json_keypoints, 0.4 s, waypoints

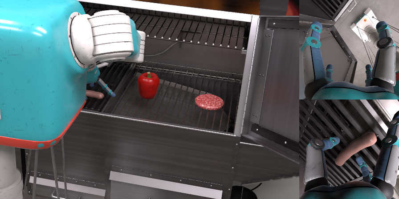R 592 -50 264, 34 8 -94, -94 4 -34, 54, tips 0 -35 123, 94 0 110, 0 32 123, -96 0 108. L 411 83 544, 0 0 -100, 0 -100 0, 126, tips 0 73 123, 73 0 123, 0 -73 123, -73 0 123. Camera -953 -557 1079, 87 16 -46, 21 -98 6
{"right": {"points": [551.6, -59.2, 376.8, 626.8, -51.5, 276.6, 557.6, -48.7, 251.9], "thumb": [0.0, -34.9, 123.1], "index": [94.2, 0.0, 110.3], "middle": [0.0, 32.0, 122.8], "ring": [-96.4, 0.0, 108.1]}, "left": {"points": [411.1, 82.8, 664.2, 410.9, 9.8, 544.2, 410.9, 155.9, 544.2], "thumb": [0.0, 72.7, 123.1], "index": [72.8, 0.0, 123.1], "middle": [0.0, -72.8, 123.1], "ring": [-72.8, 0.0, 123.1]}}

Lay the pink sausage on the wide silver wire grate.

{"right": {"points": [550.6, -59.2, 377.2, 628.5, -51.6, 278.0, 553.9, -48.7, 251.3], "thumb": [0.0, -35.0, 123.6], "index": [96.2, 0.0, 108.3], "middle": [0.0, 38.0, 122.9], "ring": [-96.6, 0.0, 108.0]}, "left": {"points": [411.1, 82.7, 664.1, 411.0, 9.7, 544.1, 411.0, 155.8, 544.2]}}
